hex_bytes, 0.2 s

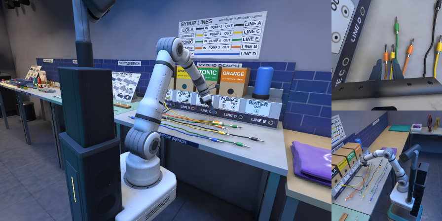R 315 273 994, 48 87 -12, -24 0 -97, 23. Base. Camera 348, 1 27 96, 100 -4 0

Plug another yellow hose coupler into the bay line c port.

86589A8BC77A81C8F9CB9800800800
